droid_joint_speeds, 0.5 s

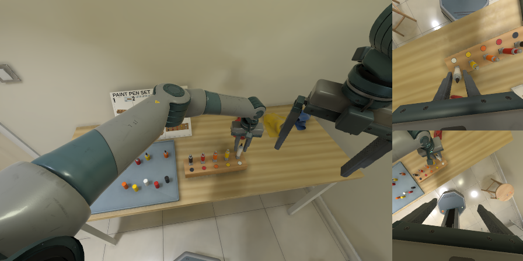R joints 100 46 -73 137 -67 101 -66, 394 -201 488, -1 0 -100, -34 -94 0, 128. L joints 78 -7 -108 53 90 -69 68, 661 -107 127, 0 0 -100, -9 100 0, 34. Torso joints 892. Base. Camera 134 12 815, 65 13 -75, 19 -98 0

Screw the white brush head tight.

[0.00, 0.00, 0.00, 0.00, 0.00, 0.00, 0.00, 0.00, -0.01, 0.00, 0.02, -0.01, -0.01, -0.02, 0.97, 0.86, -0.001, 0.000, 0.000, 0.000]
